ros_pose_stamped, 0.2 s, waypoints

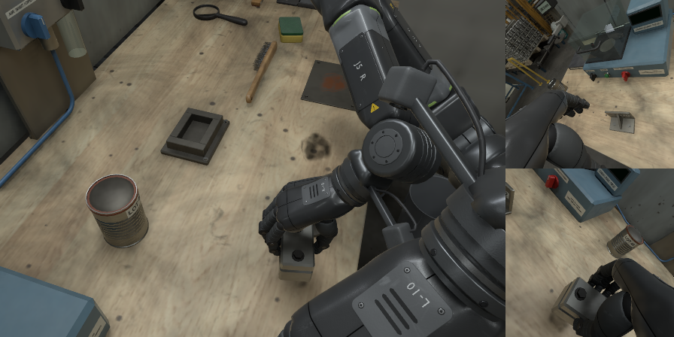R 389 -200 96, 0 0 -100, 89 -47 0, 44, tips 16 18 124, 20 77 126, 4 77 125, -13 76 122, -28 76 110. L 504 -10 308, 0 0 -100, -100 0 0, 96, tips 15 12 123, 21 -106 124, 4 -106 125, -13 -107 122, -28 -104 102. Camera 598 37 627, -31 -58 -75, -89 46 2
right_pose: {position: {x: 0.3886, y: -0.2000, z: 0.0962}, orientation: {x: -0.856, y: -0.517, z: 0.000, w: 0.001}}
right_gripper: {position: 0.0436}
right_thumb: {thumb_x: 0.0161, thumb_y: 0.0182, thumb_z: 0.1244}
right_index: {index_x: 0.0203, index_y: 0.0770, index_z: 0.1255}
right_middle: {middle_x: 0.0036, middle_y: 0.0766, middle_z: 0.1254}
right_ring: {ring_x: -0.0125, ring_y: 0.0760, ring_z: 0.1216}
right_little: {little_x: -0.0276, little_y: 0.0756, little_z: 0.1095}
left_pose: {position: {x: 0.5043, y: -0.0099, z: 0.3078}, orientation: {x: 0.707, y: -0.707, z: -0.002, w: 0.000}}
left_gripper: {position: 0.0960}
left_thumb: {thumb_x: 0.0150, thumb_y: 0.0120, thumb_z: 0.1231}
left_index: {index_x: 0.0211, index_y: -0.1056, index_z: 0.1242}
left_middle: {middle_x: 0.0040, middle_y: -0.1062, middle_z: 0.1253}
left_ring: {ring_x: -0.0126, ring_y: -0.1069, ring_z: 0.1215}
left_little: {little_x: -0.0282, little_y: -0.1044, little_z: 0.1022}

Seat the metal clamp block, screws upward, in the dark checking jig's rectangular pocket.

right_pose: {position: {x: 0.3895, y: -0.2150, z: 0.1040}, orientation: {x: -0.858, y: -0.513, z: 0.003, w: -0.002}}
right_gripper: {position: 0.0292}
right_thumb: {thumb_x: 0.0166, thumb_y: 0.0570, thumb_z: 0.1104}
right_index: {index_x: 0.0200, index_y: 0.0540, index_z: 0.1203}
right_middle: {middle_x: 0.0048, middle_y: 0.0640, middle_z: 0.1220}
right_ring: {ring_x: -0.0120, ring_y: 0.0710, ring_z: 0.1206}
right_little: {little_x: -0.0275, little_y: 0.0747, little_z: 0.1095}
left_pose: {position: {x: 0.5041, y: -0.0096, z: 0.3078}, orientation: {x: 0.707, y: -0.707, z: -0.001, w: 0.000}}
